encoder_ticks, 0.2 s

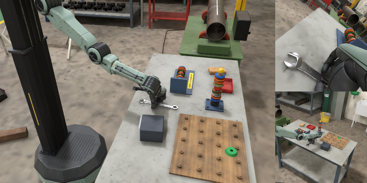R joints 20 52 30 39 -91 -104, 715 -93 -11, 1 4 -100, 13 99 4, 16, tips 22 32 128, 23 81 130, 8 53 89, -13 48 80. Torso joints 673. Base. Camera 924 -1273 894, -22 80 -56, 97 25 -2
2272,2638,2394,2486,1008,860,16,22,32,128,23,81,130,8,53,89,-13,48,80,673,0,0,2048

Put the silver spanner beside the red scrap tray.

2272,2639,2391,2486,1010,858,15,22,33,128,23,80,130,8,53,89,-13,48,79,673,0,0,2048
